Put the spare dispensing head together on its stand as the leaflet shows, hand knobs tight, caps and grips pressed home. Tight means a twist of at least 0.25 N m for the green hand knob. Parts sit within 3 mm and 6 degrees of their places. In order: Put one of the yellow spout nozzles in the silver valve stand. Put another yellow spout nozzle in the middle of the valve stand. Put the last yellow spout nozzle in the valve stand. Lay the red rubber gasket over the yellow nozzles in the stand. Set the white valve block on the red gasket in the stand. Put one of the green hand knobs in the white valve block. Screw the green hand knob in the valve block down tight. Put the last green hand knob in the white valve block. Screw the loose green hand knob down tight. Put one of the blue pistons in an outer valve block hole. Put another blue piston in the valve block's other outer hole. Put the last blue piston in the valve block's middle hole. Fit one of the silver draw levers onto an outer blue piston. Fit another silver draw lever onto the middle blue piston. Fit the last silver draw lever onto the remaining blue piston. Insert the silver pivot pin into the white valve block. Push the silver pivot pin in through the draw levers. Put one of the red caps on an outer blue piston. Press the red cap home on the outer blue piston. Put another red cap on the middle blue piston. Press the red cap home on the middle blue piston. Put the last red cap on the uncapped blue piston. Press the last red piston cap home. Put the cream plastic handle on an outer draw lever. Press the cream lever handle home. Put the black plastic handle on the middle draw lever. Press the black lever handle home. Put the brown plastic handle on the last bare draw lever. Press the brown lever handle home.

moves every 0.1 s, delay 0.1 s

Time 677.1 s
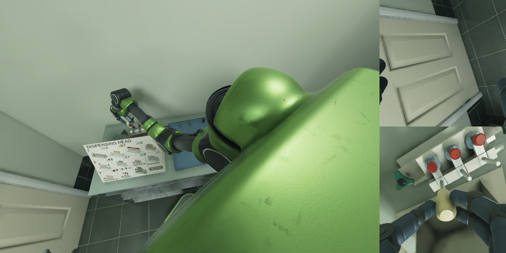C555 R396671373506600494598493484015t500485645i512516646m488518647e476636320 L358704207435571527565571473126t500575645i512426647m488426647e469658193 E448555

R501501500
hold
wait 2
R501499498
R502500497
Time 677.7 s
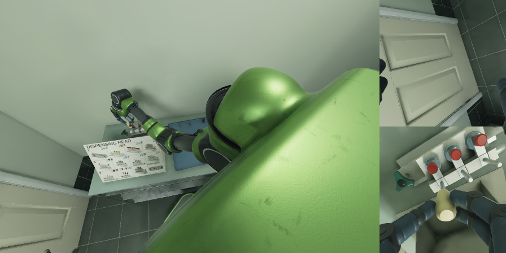C555 R396672373506600494598493484015t500485645i512516646m488518647e476636321 L358704207435571527565571473126t500575645i512426647m488426647e469658193 E448555

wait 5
R501499500
hold
R501500500
R502501500
R502502500
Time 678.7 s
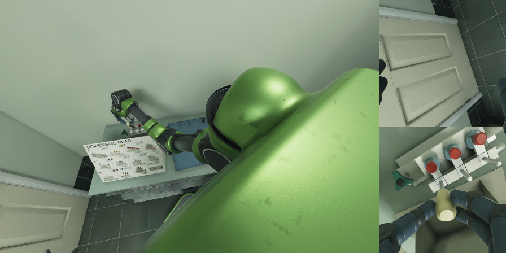C555 R397672373506600494598493484015t500485645i512516646m488518647e476636320 L358704207435571527565571473126t500575645i512426647m488426647e469658193 E448555

R502503499
R501502499i500498500
Rt500503499
hold
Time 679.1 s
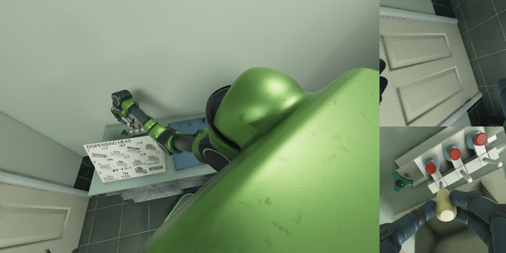C555 R397673373506600494598493484013t500486645i512516646m488517646e477636320 L358704207435571527565571473126t500575645i512426647m488426647e469658193 E448555

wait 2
R501501500
R501503499
R501505499
R501506499
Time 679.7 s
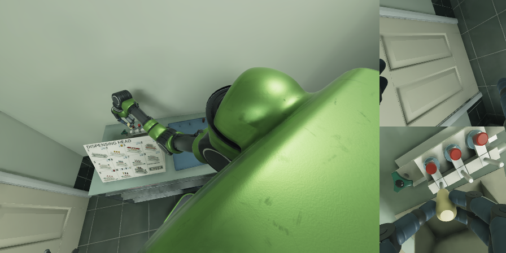C555 R397674373506600494598494484013t500486645i512516646m488517646e477637320 L358704207435571527565571473126t500575645i512426647m488426647e469658193 E448555

R501506499
R501506500
R500505500
R500505500
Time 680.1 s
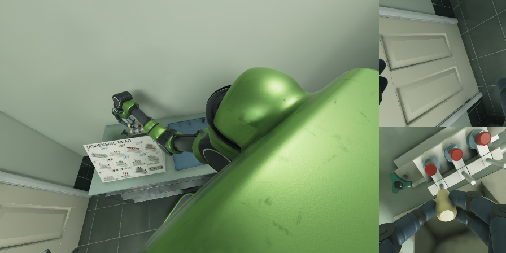C555 R397676373506600494598493484013t500486645i512516646m488517646e477637320 L358704207435571527565571473126t500575645i512426647m488426647e469658193 E448555

Rt500504499i500497499m500496499
R501503499
Rt500505499i500496499m500495499
hold
Rt500505498
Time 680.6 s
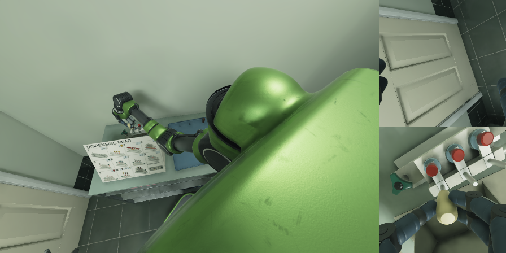C555 R396677373505600494598494484012t500487645i512516646m488517647e477637320 L357704207435571527565571473126t500575645i512426647m488426647e468659194 E448555

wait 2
Rt500502499i500498499m500497499
Rt500500501i500499500m500499500
Rt500498500i500502500m500502500
Rt500497500i500503500m500503500
Rt500496500i500504500m500504500
Rt500493500i500506500m500505500
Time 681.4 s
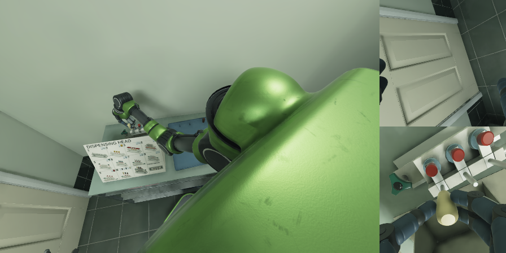C555 R396677373506600494598493484018t500484645i512518646m488520647e477637320 L357704207435571527565571473126t500575645i512426647m488426647e468659193 E448555

Rm500503500
Ri500502500m500501500
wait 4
R501497500
R501494500
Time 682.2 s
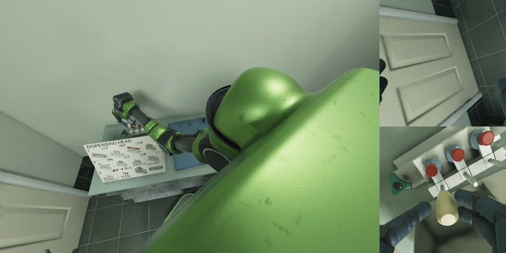C555 R397677373506600494598493484027t500478645i512522646m488522647e477637320 L357704207435571527565571473126t500575645i512426647m488426647e469658193 E448555

R502488500
R503484500
R503480500
R503479499
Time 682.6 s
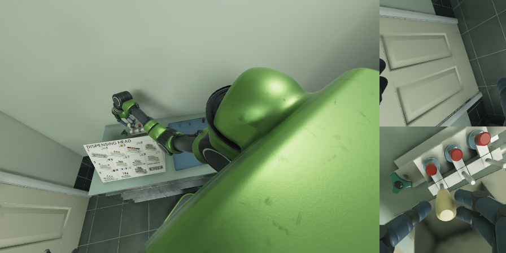C555 R397674373506600494598494484027t500478645i512522646m488522647e477636320 L357704207435571527565571473126t500575645i512426647m488426647e469658193 E448555

R504482499
R507486499t500503501i500497501m500495500
R510492499t500509501i500490501
R511496498t500504500m500495500
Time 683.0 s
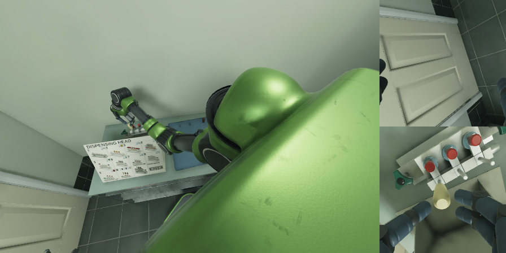C555 R398668373505600494598494484024t500479646i512521647m488520647e477636320 L357704207435571527565571473126t500575645i512426647m488426647e469658193 E448555

R509498498t500506500i500494500m500494500
Ri500497500m500495500
Rt500502499i500498499m500499499
Rt500506498i500495498m500497498
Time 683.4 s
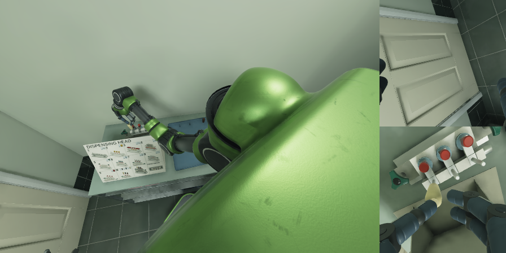C555 R400668372505600494598494484011t500486646i512513647m488514647e478637320 L357704207435571527565571473126t500575645i512426647m488426647e468658193 E448555

Rt500501500i500499500m500498500
hold
hold
Ri500501500
hold
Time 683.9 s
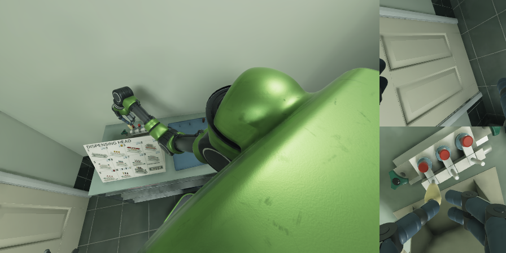C555 R401668372506600494598493484008t500487646i512512647m488512647e478637320 L358704207435571527565571473126t500575645i512426647m488426647e469659193 E448555

hold
R501501499
R500502499
R500503499
R500503500
R500504500
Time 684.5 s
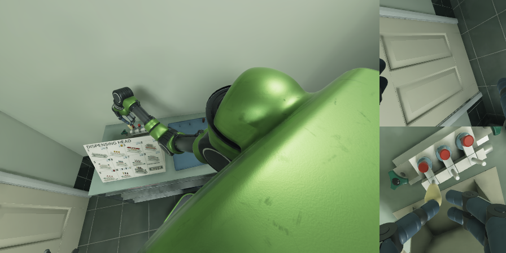C555 R400669372506600494598494484007t500488645i512512647m488512647e478637320 L357704207435571527565571473126t500575645i512426647m488426647e469658193 E448555

R500506500
hold
Rt500497501
hold
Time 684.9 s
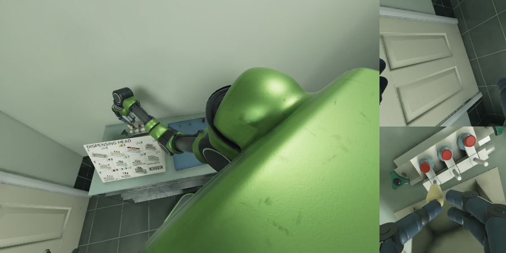C555 R399669373505600494599494484005t500490644i512512647m488512647e478637320 L357704207435571527565571473126t500575645i512426647m488426647e468659194 E448555

Rt500495502
R502505499
Rt500494503
Rt500493503
hold
Rt500493503
Rt500492503
R502506499
R502508499t500491504
R502509499
R502511499t500491504
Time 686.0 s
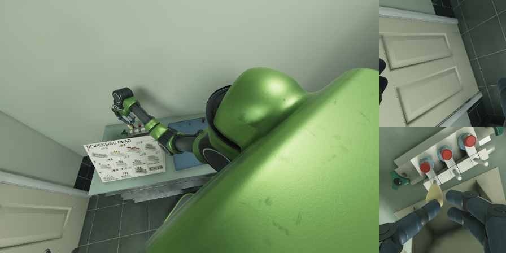C555 R400668375505600495598495483006t500489645i512512647m488512647e477636322 L356703210435571528565571473126t500575645i512426647m488426647e467657196 E448555

Rt500490504
hold
Rt500489504
Rt500488504
hold
Rt500487505
hold
Rt500486505
hold
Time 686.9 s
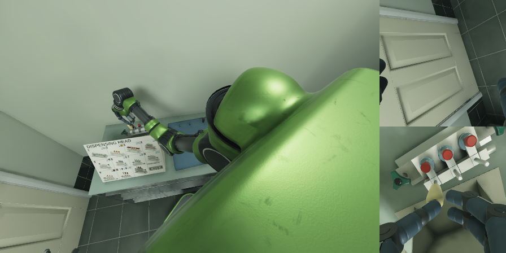C555 R399668375504600495598495483006t500489645i512512647m488512647e477636322 L356703210435571528565571473126t500575645i512426647m488426647e467657196 E448555

Rt500486505
Rt500485505
R503508500
R503504500t500484505
R504500500
R503496500t500482503i500504500m500504500
R499496501t500475501i500511500m500511500
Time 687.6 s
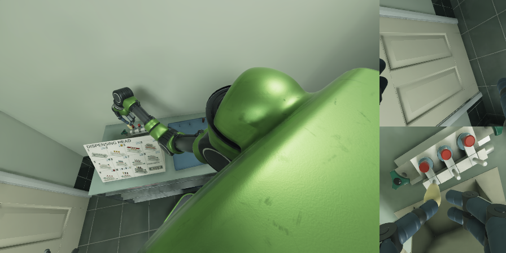C555 R400667375505600494598494483012t500483647i512512647m488512647e477636322 L356703210435571528565571473126t500575645i512426647m488426647e467657196 E448555

R494497501t500477499i500511500
R491497501t500497498
R491498500t500510498
Rt500513498
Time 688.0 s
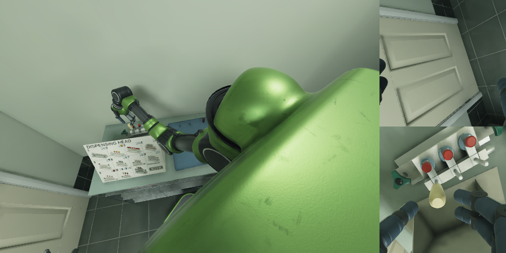C555 R398667373506600494598493484042t500464647i512523647m488522647e476636321 L358704207435571527565571473126t500575645i512426647m488426647e469658193 E448555

Rt500509499
hold
hold
hold
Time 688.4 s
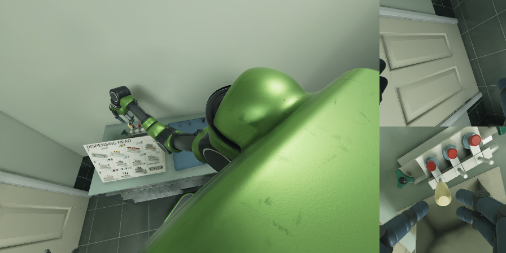C555 R397667373506600494598493484031t500475646i512524647m488523647e476635321 L357704207435571527565571473126t500575645i512426647m488426647e469659194 E448555

hold
R501502499
R501506499
R501511499
R501514499
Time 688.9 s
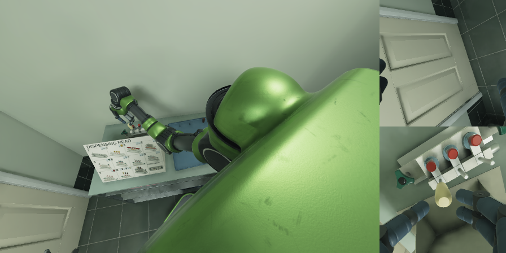C555 R397669373506600494598493484031t500475646i512524647m488523647e476636321 L357704207435571527565571473126t500575645i512426647m488426647e469658193 E448555

R500515499
R500514500
R500511500
R500507500
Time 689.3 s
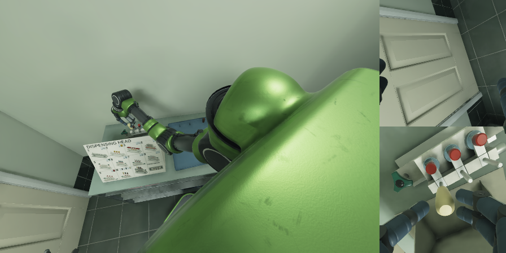C555 R397674373506600494598493484031t500475646i512524647m488523647e476636320 L357704207435571527565571473126t500575645i512426647m488426647e469658193 E448555

hold
R501501500
hold
hold
hold
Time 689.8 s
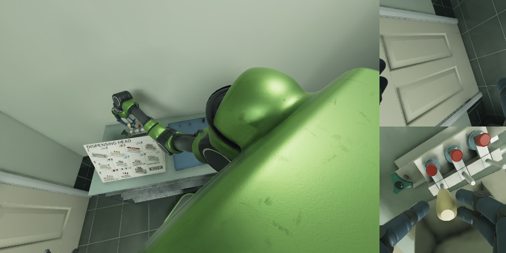C555 R397675373506600494598493484031t500475646i512524647m488523647e477636320 L358704207435571527565571473126t500575645i512426647m488426647e469658193 E448555

R502499498t500501500
Rt500504499i500497499m500497499
R502499497t500504500i500496500m500496500
Rt500505500i500495500m500495500
Rt500505500i500496500m500496500
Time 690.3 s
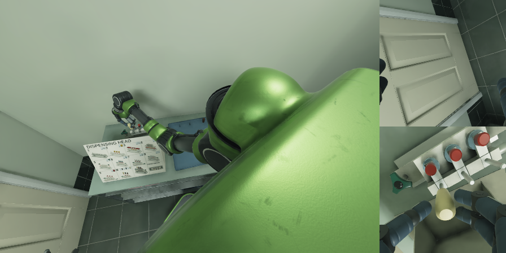C555 R397675373506600494598494484024t500479646i512520646m488520646e477637320 L358704207435571527565571473126t500575645i512426647m488426647e469658193 E448555

Rt500505500i500495500m500495500
Rt500504500i500495500m500495500
Rt500501500i500499500m500499500
Rt500504498i500498499m500498499
Rt500506497i500497498m500496498
